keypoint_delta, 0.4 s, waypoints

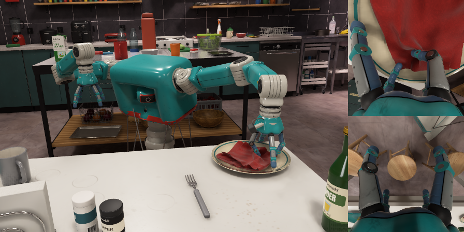R -375 324 1242, 0 100 0, 78 0 -62, 126, tips 0 -73 123, 72 0 123, 0 72 123, -72 0 123. L 275 404 841, -1 100 1, -100 -1 7, 31, tips 0 23 123, 90 0 113, 0 -21 123, -89 0 115. Camera 426, -1 31 95, 100 3 0

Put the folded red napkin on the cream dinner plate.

R500500500 L485429502489499500510500498t500504500i506500495m500493500r495500496
